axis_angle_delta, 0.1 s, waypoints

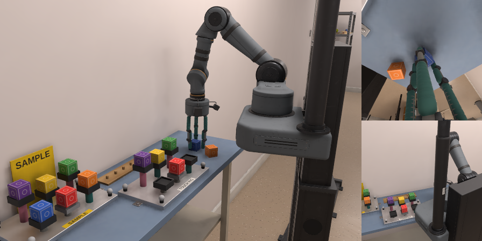R 363 -180 26, 0 0 -100, 98 -22 0, 47. Base. Camera 46 1133 543, 27 -92 -29, -96 -28 0

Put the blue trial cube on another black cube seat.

position: -0.3 1.0 4.0; rotation: -0.92 0.37 -0.12 0.3; gripper: 4.4
base: 0.0 0.0 0.0
